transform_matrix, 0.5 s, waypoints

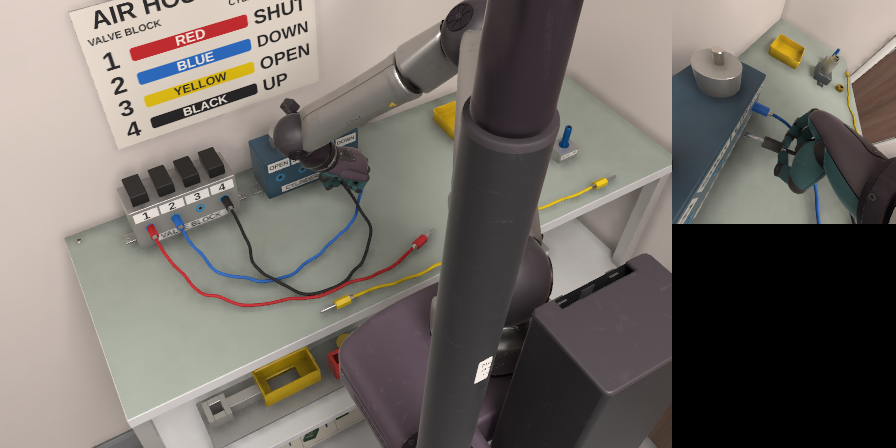R 573 -69 39, 19 4 -98, -9 -99 -5, 0, tips 17 35 107, 19 55 108, 7 45 63, -10 42 57, -22 42 52. Base. Camera -266 365 964, 60 -30 -74, -47 -88 -3
matrix: 0.978 -0.087 0.191 0.573 -0.096 -0.995 0.036 -0.069 0.187 -0.053 -0.981 0.039; gripper: 0.000; thumb: 0.017 0.035 0.107; index: 0.019 0.055 0.108; middle: 0.007 0.045 0.063; ring: -0.010 0.042 0.057; little: -0.022 0.042 0.052
base: 0.000 0.000 0.000

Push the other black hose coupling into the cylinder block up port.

matrix: 0.978 -0.087 0.191 0.585 -0.096 -0.995 0.036 -0.070 0.187 -0.053 -0.981 0.040; thumb: 0.018 0.040 0.104; index: 0.019 0.050 0.106; middle: 0.007 0.044 0.063; ring: -0.010 0.043 0.057; little: -0.021 0.041 0.051
